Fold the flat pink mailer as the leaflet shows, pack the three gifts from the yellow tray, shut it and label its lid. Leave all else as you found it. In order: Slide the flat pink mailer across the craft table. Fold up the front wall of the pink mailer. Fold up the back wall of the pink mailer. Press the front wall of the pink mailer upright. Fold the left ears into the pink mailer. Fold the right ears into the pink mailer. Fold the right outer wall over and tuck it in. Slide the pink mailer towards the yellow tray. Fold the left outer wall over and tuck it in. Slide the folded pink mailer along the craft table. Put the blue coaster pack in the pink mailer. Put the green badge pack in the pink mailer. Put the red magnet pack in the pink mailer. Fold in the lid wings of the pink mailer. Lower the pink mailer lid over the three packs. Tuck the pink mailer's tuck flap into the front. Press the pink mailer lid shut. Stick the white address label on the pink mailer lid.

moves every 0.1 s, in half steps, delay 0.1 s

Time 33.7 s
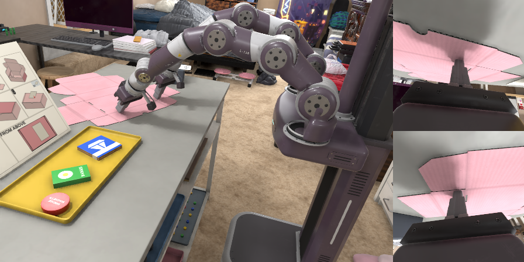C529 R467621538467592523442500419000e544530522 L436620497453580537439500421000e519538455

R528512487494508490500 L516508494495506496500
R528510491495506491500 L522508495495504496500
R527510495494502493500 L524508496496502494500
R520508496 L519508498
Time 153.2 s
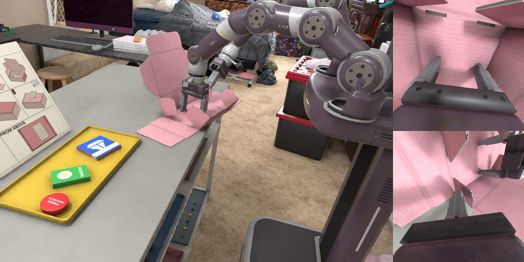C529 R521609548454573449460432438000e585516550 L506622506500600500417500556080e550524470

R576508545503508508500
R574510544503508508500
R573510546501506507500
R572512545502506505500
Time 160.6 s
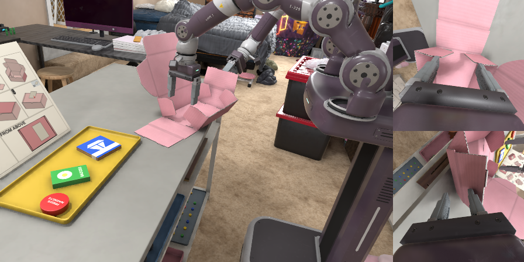C529 R536600548445568451463428442044e598505549 L495600485500600500417500555087e548507456

L500508491
L500508496500500500495
L500506500
L499506502500500500495
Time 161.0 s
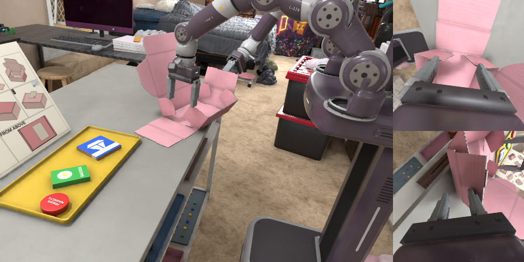C529 R536600548445568451463428442044e598505549 L495601484500600500417500556087e547508455

L498508499
L498506499500500500492
L501508498
L501508498502500501492
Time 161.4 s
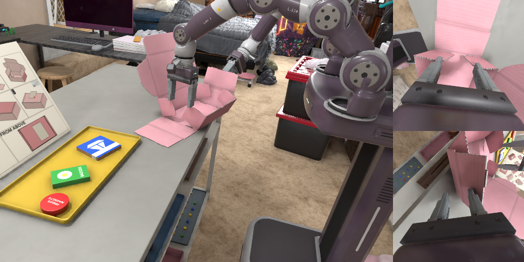C529 R536600548445568451463428442044e598505549 L494602484500600500417500556074e546509456

L501510498
L501512498500500500492
L503514499
L504514497500500500493
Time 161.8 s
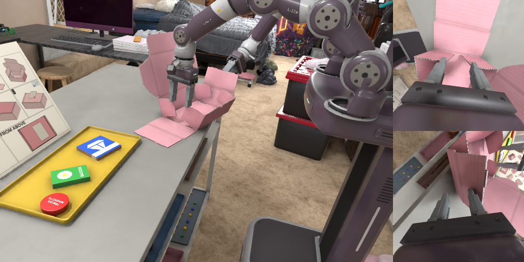C529 R536600548445568451463428442044e598505549 L494603484500600500417500556057e546510456

L504516497
L504516497501500498493
L504518497
R501498498 L501518498498500499494
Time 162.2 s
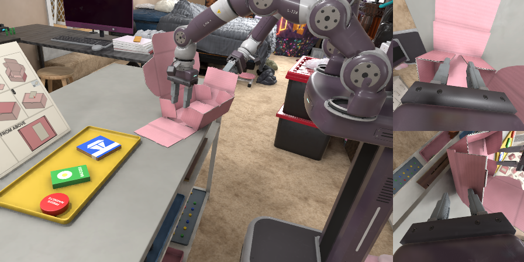C529 R536600548445568451463428442044e598505549 L494604484499600500417499556041e546510456

L501520498
L503520499501500498494
hold
L504518497500500500496
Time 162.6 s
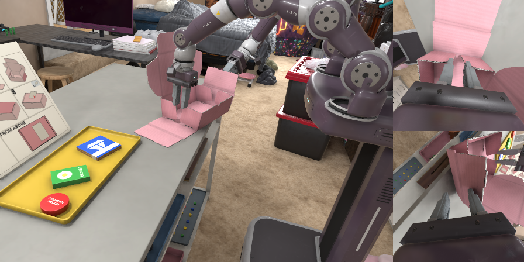C529 R537599548445568451463428442044e598505549 L494605484499600500417499556027e546512456

L504520497
L504518497
hold
hold
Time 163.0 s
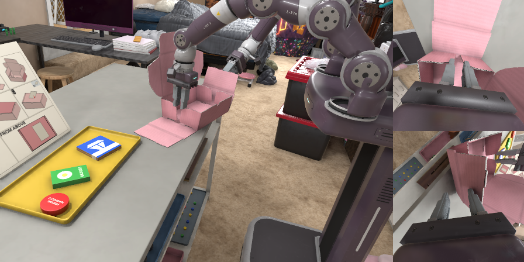C529 R536599548445568451463428442044e598505549 L493606484498600500417499556021e546512456

hold
R491496478 L504518497499500497503
R481494460499500497500 L504518497499500497503
R476492453 L504518497
R470490455
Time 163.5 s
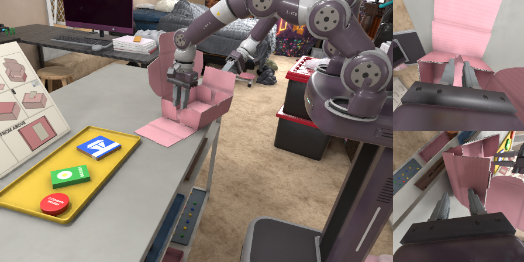C529 R534599543446568451462428442044e597504546 L493606484499600500417499556022e546512457

R470496455
R472504456
R475514459 L504518497501502498503
R479520466499498497504 L505518498501502498503
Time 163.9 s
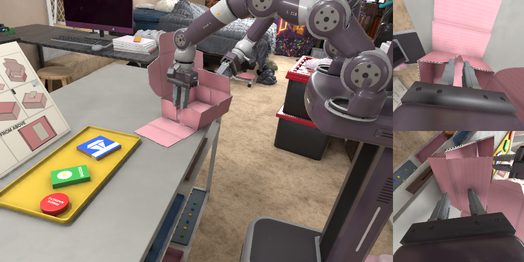C529 R528599533446568451462428442044e594503541 L493606484499600500417499556023e546512457

R486518478503494488500 L505518498501500498496
R494512490510492483497
R495506496508494488500
hold
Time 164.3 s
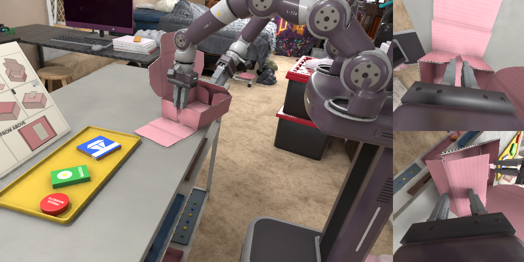C529 R525602530454574452458434438045e589504538 L494606484498600500418499556018e546512456

L503516499499500497500
hold
hold
hold
R497506496507496490504 L504512497
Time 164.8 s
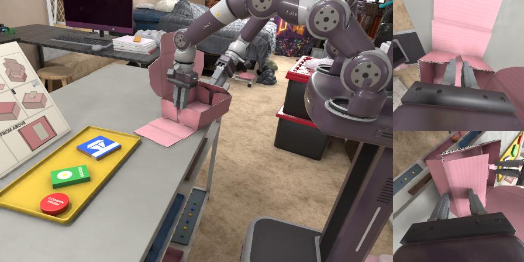C529 R525602530455575451458434438045e588504538 L494606484499600500417499556018e546512457

R496512494515494478500 L504508497
R496516494518492475500 L504508497
R499516497518494475496
R501516498522496477500
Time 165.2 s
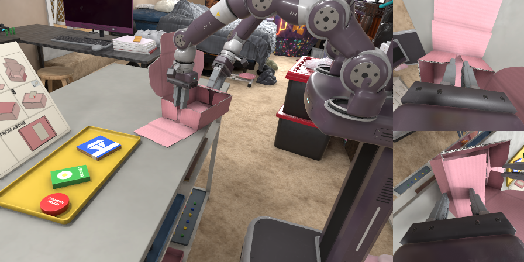C529 R524604529466583456454445431049e584503536 L494606484499600500417499556018e546512456

R501516498525498481500
R501518498526500482500
R502518501528500482495
R502518501527500484500
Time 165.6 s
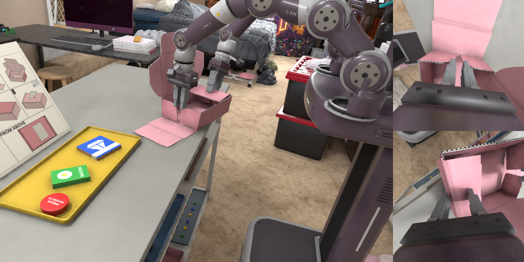C529 R524607529481594471448465422045e579501532 L494606484499600500417499556018e546512456

R502518501526500483494
R505516504523502484500
R504516506519500487490
R506514507517500488491
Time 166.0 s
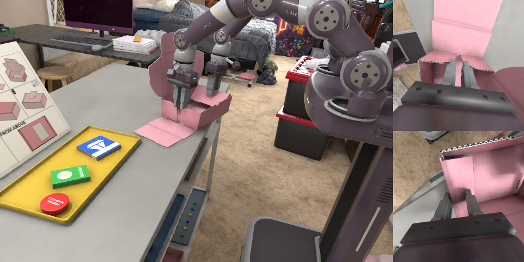C529 R524610529492599489444487418035e575502526 L494606484499600500417499556018e546512456

R505512504516500490500
R505508504510500494500
hold
hold
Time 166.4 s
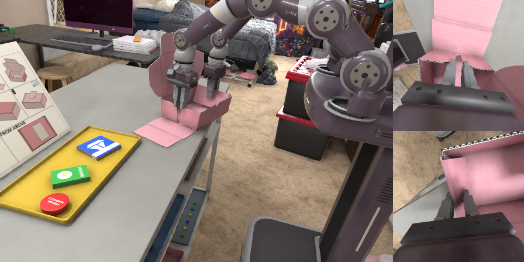C529 R525612530499600499444499417026e573503524 L494606484499600500417499556018e546512456

hold
hold
R505504503501500498494
R506504505501500498490
R506502505
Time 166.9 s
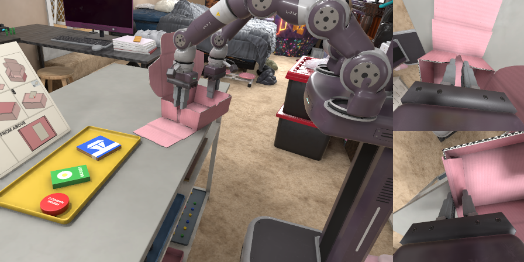C529 R525612531499600499444499417017e573504524 L494606484499600500417499556018e546512456

R506502505503500499493
R507502508
R507502508501500498495
R507502508
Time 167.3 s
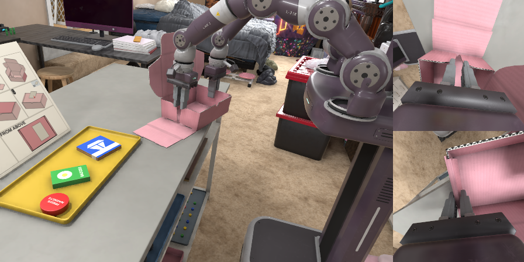C529 R526612531499600499444499417014e573503524 L494606484499600500417499556019e546512456

R508502506501500498495
R508502506
hold
hold
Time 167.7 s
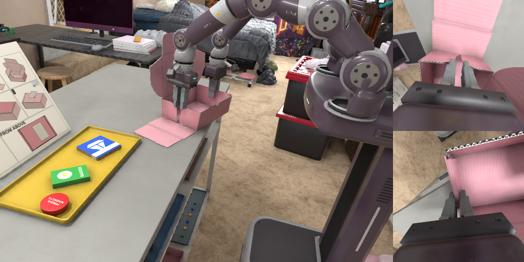C529 R526612532499600499444499417013e573503524 L494606484499600500417499556019e546512456

hold
R505502504500498500514
R505502504500498500504
R504506502
R502514501
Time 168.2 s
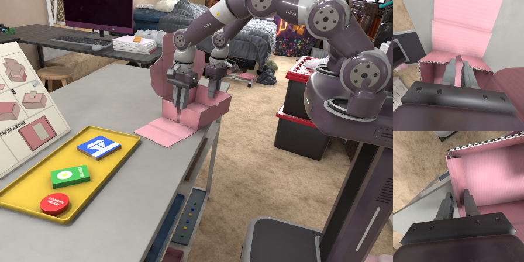C529 R527612532499600499444499417018e573503525 L494606484499600500417499556019e546512456

R502522501
R503528499
R503528499
R502524501
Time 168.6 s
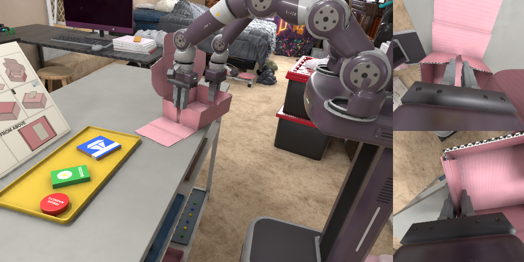C529 R527617532499600499444499417017e572506525 L494606484499600500417499557019e546512456

R502516501
R502506501
hold
R503500499502500501489
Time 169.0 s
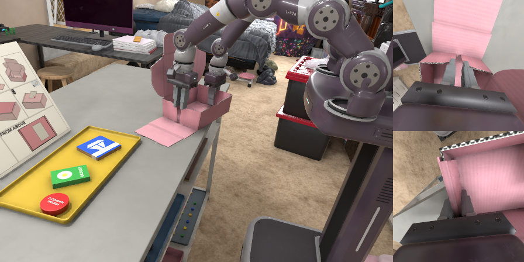C529 R527620532499600499445499417017e570508525 L494606484499600500417499556019e546512456

hold
hold
R500500500500500500500
hold
hold
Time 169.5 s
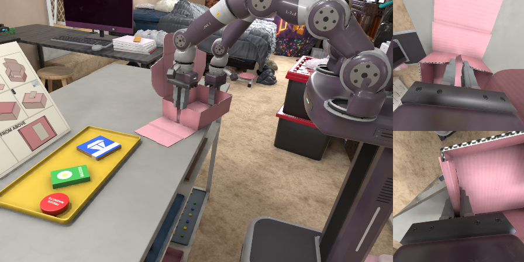C529 R527620532499600500444500417013e570508525 L494606484499600500417499556019e546512456

R500500500500500500508
hold
R498502499
R499506497
R500510500
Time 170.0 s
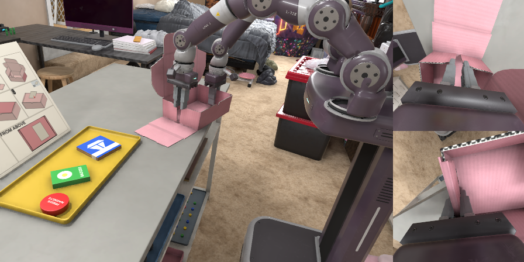C529 R527620532499600500444500417013e570508525 L494606484499600500417499556019e546512456

R500514500
R500514500498500499508
R501514498
hold
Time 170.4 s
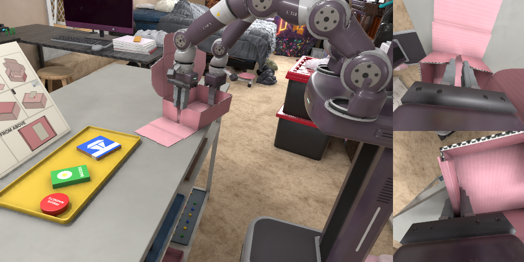C529 R527620532499600500444500417014e570509525 L494606484499600500418499557019e546512457

hold
hold
hold
R501508498500500500516
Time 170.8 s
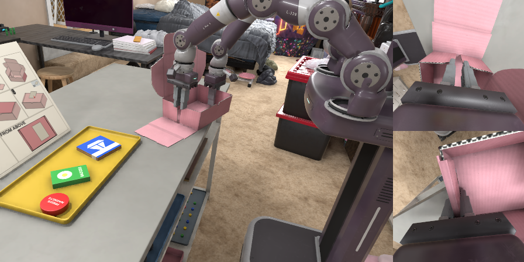C529 R527621532499600500444500417014e570509525 L494606484499600500418499557019e546512456

hold
R503506499
hold
hold
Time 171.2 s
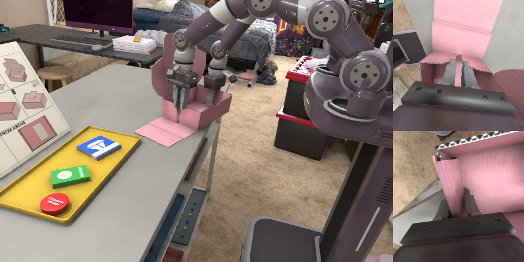C529 R527622532499600500444500417030e570510525 L494606484499600500417500556019e546512456

hold
hold
R501496503508500511497
R499494506517500524504
R497492505520500527500
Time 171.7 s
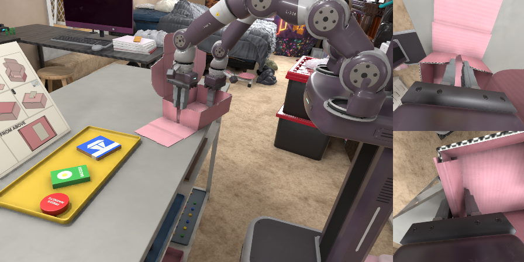C529 R527622533496600502444500417027e570509524 L494606484499600500417500556018e546512456

R496490503519500529500
R496488500519500529500
R496486500518500526500
R495484502520500527500
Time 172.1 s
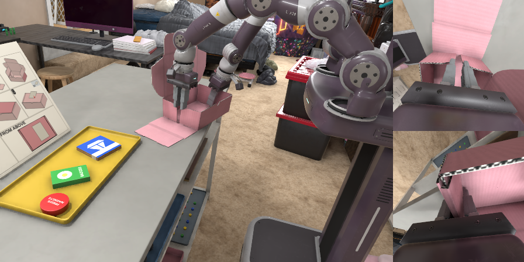C529 R526620533475595517444500417024e579507520 L494606484499600500418500557019e546512456

R496486503518500526503
R501492503512500517500
R504496502504500506495
hold
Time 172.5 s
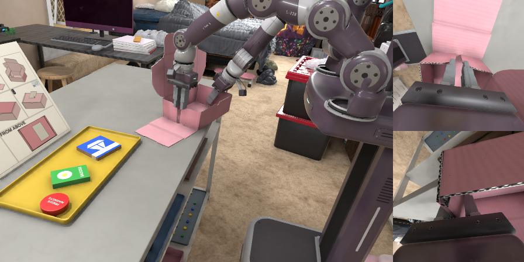C529 R525618534458587528444500417027e593515516 L494606484499600500418499557019e546512456

R502500501500500500484
hold
hold
R501500498500500500500
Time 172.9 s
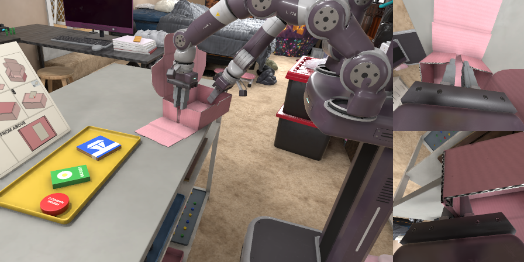C529 R525618534458586528444500417013e594515516 L494606484499600500417499557019e546512456

hold
hold
R501500498500500500507
R501502498
R501504498
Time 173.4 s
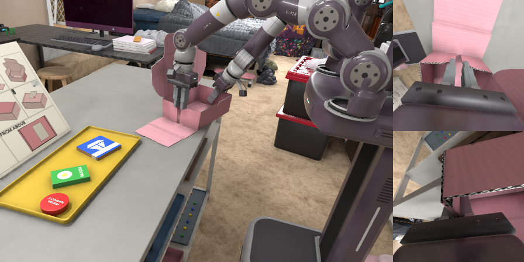C529 R525618534458586528444500417013e594515516 L494606484499600500418499557019e546512456

R503508499
R501512498
R501516498
R501520498
R503522499
